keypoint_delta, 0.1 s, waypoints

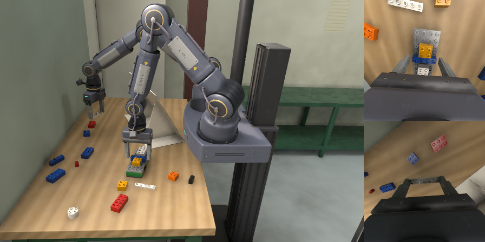R -401 522 1143, 0 100 0, 33 0 94, 79. L -152 582 869, 0 100 0, -100 0 9, 76. Base. Camera 1439, 2 43 90, 100 -4 0

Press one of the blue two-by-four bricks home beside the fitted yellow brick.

R500500500504500510497500491 L500494500 B500500500
